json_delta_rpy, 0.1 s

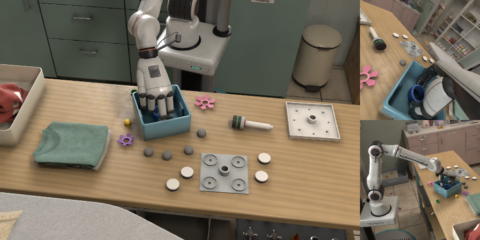R 622 112 49, 0 0 -100, 82 57 0, 53, tips 22 27 177, 33 100 178, 9 102 178, -14 57 92, -30 56 83. Camera 1607 500 1087, -66 -22 -72, -32 95 1

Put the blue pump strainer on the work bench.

{"arm": {"position": {"x": -0.1, "y": 0.0, "z": 2.6}, "grip": 0.27, "ring": {"ring_x": 0.0, "ring_y": 0.0, "ring_z": -1.4}, "little": {"little_x": 0.5, "little_y": 0.3, "little_z": -1.4}}}
